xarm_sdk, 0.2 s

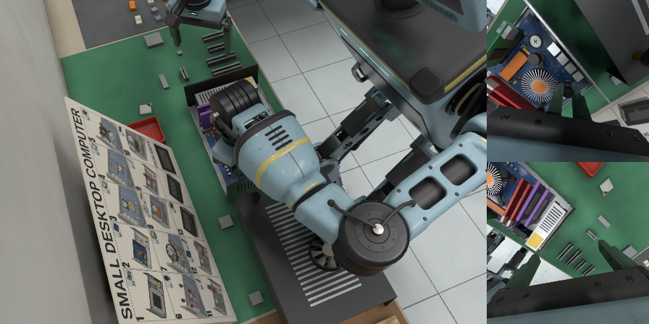R 401 -278 957, 0 0 -100, 70 -71 0, 110. L 461 -11 858, 0 0 -100, 89 46 0, 17. Base. Camera 668 400 1641, -24 -45 -86, -87 50 -2
right.set_servo_cartesian([400.8, -278.2, 956.7, -179.9, -0.2, 44.7])
right.set_gripper_position(850)
left.set_servo_cartesian([461.3, -11.3, 858.2, -180.0, 0.1, 117.4])
left.set_gripper_position(129)
base.move(0.0, 0.0, 0.0)

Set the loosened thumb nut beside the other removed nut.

right.set_servo_cartesian([400.7, -278.1, 956.6, -179.9, -0.2, 44.7])
left.set_servo_cartesian([461.8, -11.2, 860.2, -180.0, 0.1, 147.5])
left.set_gripper_position(102)
